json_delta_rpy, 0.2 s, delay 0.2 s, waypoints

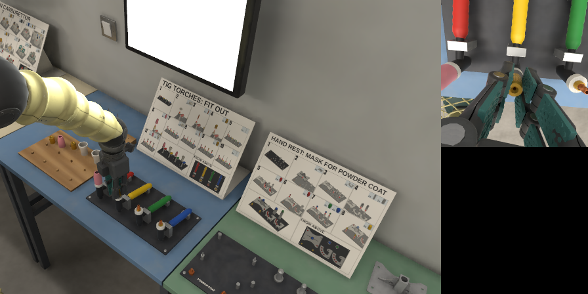R 564 -338 117, 0 0 -100, -19 -98 0, 14. Base. Camera 21 -1010 1026, 66 39 -64, 57 -81 10

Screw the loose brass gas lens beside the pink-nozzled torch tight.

{"arm": {"position": {"x": 0.2, "y": 0.1, "z": -0.1}, "rotation": {"roll": 0.2, "pitch": 0.0, "yaw": -15.7}, "grip": 0.00}, "base": {"forward": 0.1, "left": 0.0, "turn_left": 0.1}}
